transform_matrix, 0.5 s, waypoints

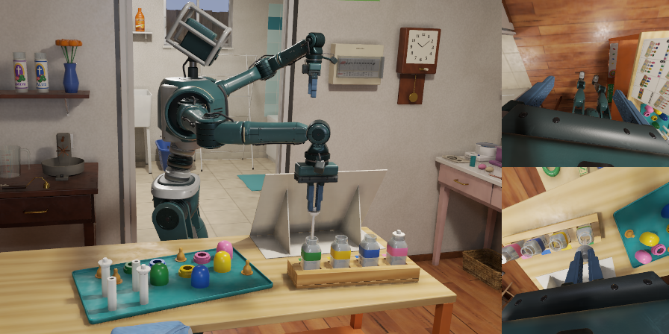R 440 -585 226, 0 0 -100, -98 -20 0, 11. L 494 176 458, 0 0 -100, 0 -100 0, 110. Base. Camera 270 -1982 689, -1 97 -25, 100 2 3
right matrix: 0.202 -0.979 0.002 0.440 -0.979 -0.202 -0.001 -0.585 0.001 -0.002 -1.000 0.226; gripper: 0.011
left matrix: 1.000 0.002 0.000 0.494 0.002 -1.000 0.000 0.176 0.000 0.000 -1.000 0.458; gripper: 0.110
base: 0.000 0.000 0.000

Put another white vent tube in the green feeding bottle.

right matrix: 0.202 -0.979 0.002 0.439 -0.979 -0.202 -0.001 -0.585 0.001 -0.002 -1.000 0.167; gripper: 0.000
